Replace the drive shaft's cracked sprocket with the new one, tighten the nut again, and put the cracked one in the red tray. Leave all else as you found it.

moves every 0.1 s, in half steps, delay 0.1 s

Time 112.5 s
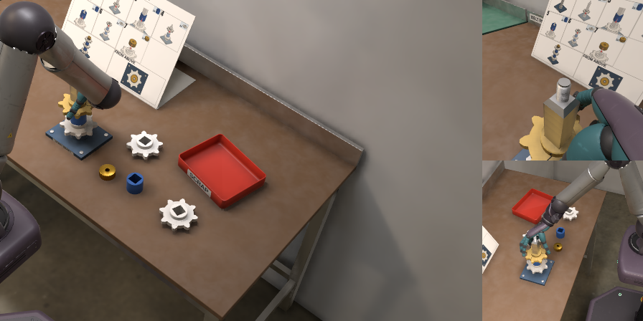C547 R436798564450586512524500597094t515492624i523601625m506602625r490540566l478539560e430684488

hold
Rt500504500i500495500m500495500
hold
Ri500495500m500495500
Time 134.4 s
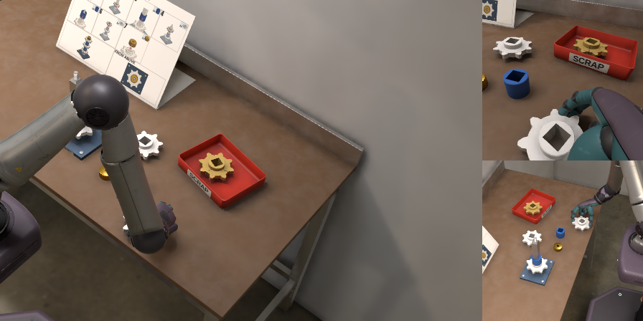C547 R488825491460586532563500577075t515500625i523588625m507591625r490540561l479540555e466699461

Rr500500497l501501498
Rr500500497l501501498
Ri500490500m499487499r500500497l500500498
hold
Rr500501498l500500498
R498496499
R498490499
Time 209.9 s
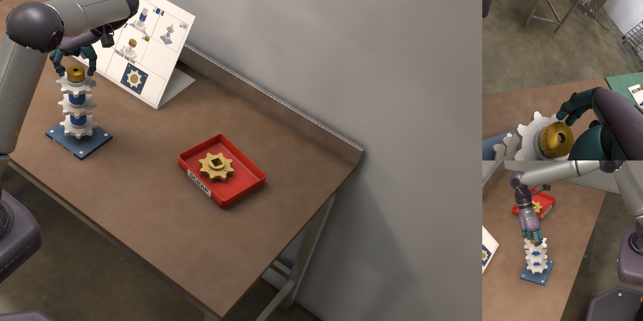C547 R434771564500600501403500477054t515512624i524581625m506581625r490540566l479539560e432690496

R501500496498384499500
R500500497498384499500
R501500498497390498500e478530549
R501500498497422498500
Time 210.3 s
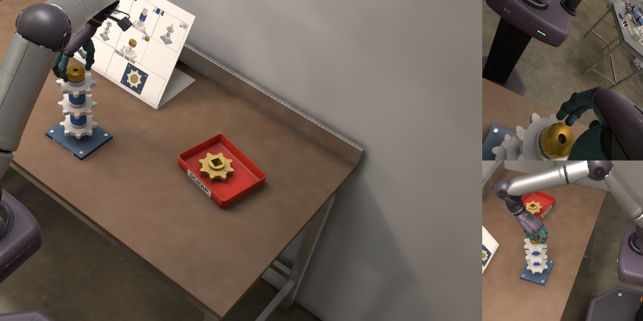C547 R435771564499600501438500422054t515512624i524581625m506581625r490540566l479539560e432696505

hold
R502498497500484497500
R502498497t500505500i500495500m500495500
hold
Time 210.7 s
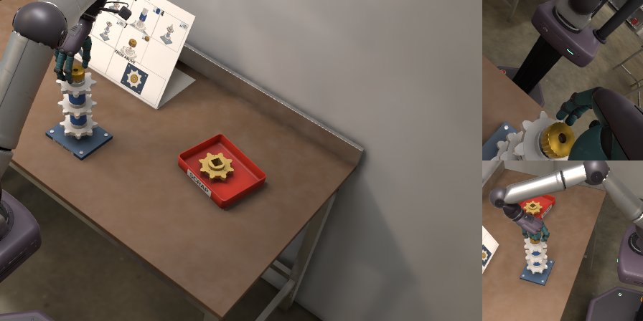C547 R435771564500600500453500412050t515514624i524579625m506579625r490540566l479539560e430697507

Rt500505500i500495500m500495500
R500500497500500500500t500504500i500495500m500495500
Rt500504500i500495500m500495500
Rt500504500i500495500m500495500
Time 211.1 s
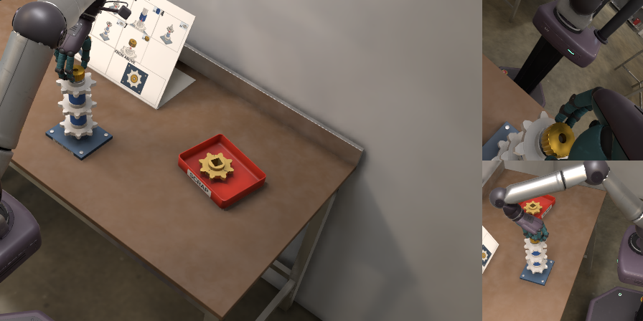C547 R435771564500600500453500412040t515519624i524573625m506574625r490540566l479539560e430697507

Rt500504500i499500500m500501500
Rt500506499i499497499m500497499l500500499
Rt501519496i499491498m500491497r500500497l500500498
Rt503530491i499484496m499484495l501500497
Rt503532490i498483496m499483495r500500497
Rt503532489i498482495m500482494r500500497l501501497
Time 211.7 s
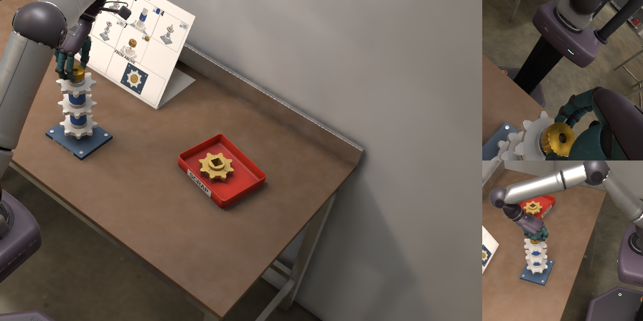C547 R435771564500600500453500412036t515522624i524572625m506573625r490540563l479539557e430697507

Rt503532489r500500497
Ri498483496m500483494r500500497l500500498
Rr500500497l500500498
hold
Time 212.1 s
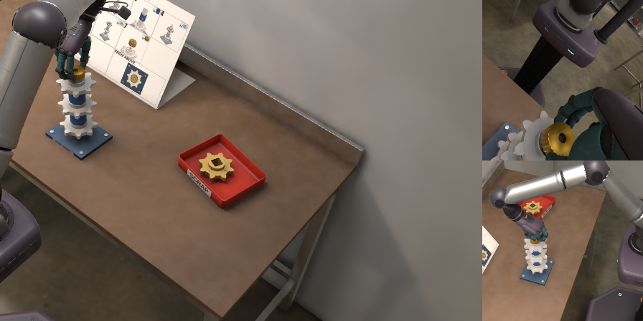C547 R435771564500600500453500412035t515522624i525571625m506573625r490540560l479540555e430697507

Rr500501497l500501498
R501498496500514500500
R501498496500538500500
R499498494500562500500r499501499l500501498
